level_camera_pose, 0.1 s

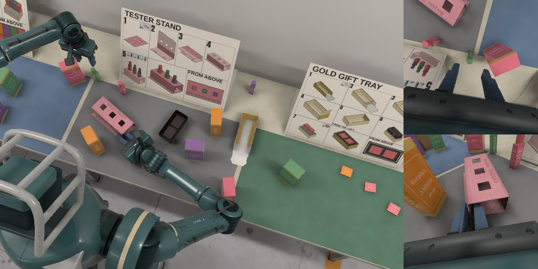R -294 1424 528, -68 42 60, 66 -1 75, 13. L -408 1282 756, 0 100 0, -95 0 32, 44. Base. Camera 1445, 0 94 35, 100 0 0
R427856382432542560566499575013 L398820439500600500405500532044 B500500500

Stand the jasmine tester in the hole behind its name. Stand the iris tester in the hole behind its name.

R428855381
